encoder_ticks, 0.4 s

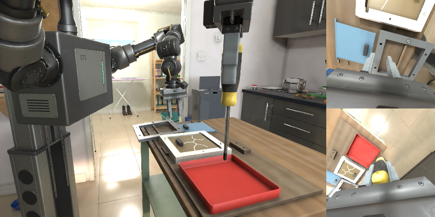R joints 142 28 -137 85 -78 45 -32, 544 -344 1197, 0 0 -100, -26 -96 0, 32. L joints 115 23 -111 130 -67 6 128, 426 153 994, 9 -3 -100, -91 -40 -7, 34. Torso joints 730. Base. Camera 474 -670 1216, -12 97 -23, 99 12 0
3658,2364,490,3014,1158,2559,1687,32,3361,2314,784,3523,1290,2115,3504,34,730,0,0,2048

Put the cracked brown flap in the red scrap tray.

3659,2365,490,3016,1158,2558,1688,0,3307,2276,851,3504,1393,2002,3546,23,730,0,0,2048
